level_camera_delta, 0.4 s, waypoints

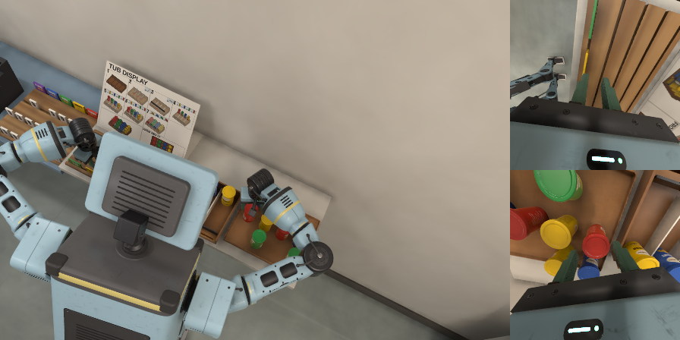R 191 1371 609, 1 100 0, -100 1 -2, 63. L -427 1396 773, 0 100 1, 43 -1 90, 24. Base. Camera 2335, 13 86 49, 99 -14 0

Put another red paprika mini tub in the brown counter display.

R496551500500501500500 L500500500 B500500500
